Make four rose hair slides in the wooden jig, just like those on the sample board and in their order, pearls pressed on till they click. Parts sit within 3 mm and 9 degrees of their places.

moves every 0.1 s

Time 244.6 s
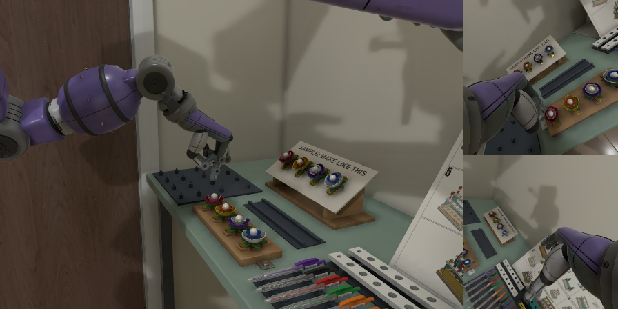C516 R551494369500600500565500576096t515488623i521606624m504606625r487607622e536492292 L494567445500600500409500458000t521456580i518455624m506456574r490460566e401541429

L499476501
L494470503
L487465507
L477469511
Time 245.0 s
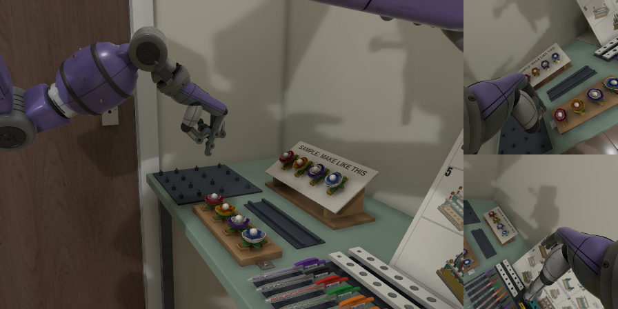C516 R551494369500600500565500576096t515488623i521606624m504606625r487607622e536492292 L490553447500600501409501458000t521456580i518455624m506456574r490460566e401538433

L468481515
L466492516
L470497514
L477500510
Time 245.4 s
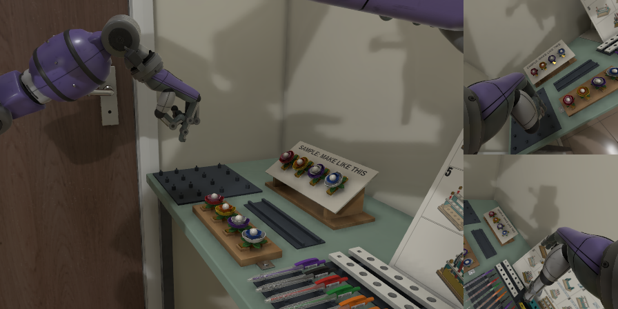C516 R551494369500600500565500576096t515488623i521606624m504606625r487607622e536492292 L477549453500600501409501458000t521456580i518455624m506456574r490460566e388532436

L484501508
L491500505
L496500502
L499500500
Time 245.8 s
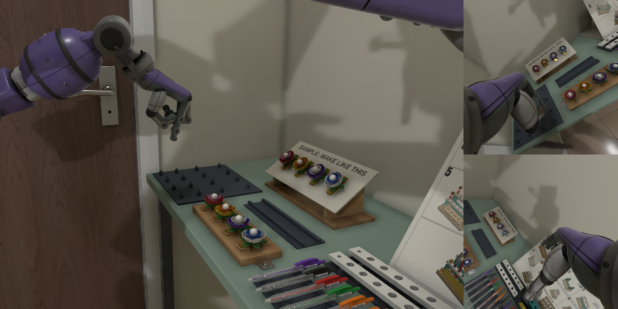C516 R551494369500600500565500576096t515488623i521606624m504606625r487607622e536492292 L473549455500600500409500458000t521456580i518455624m506456574r490460566e383531435

hold
hold
Lt500499502i499496501m500500501
Lt499500515i498482505m499500512r500501505
Lt497516537i498463505m499491532r499500524
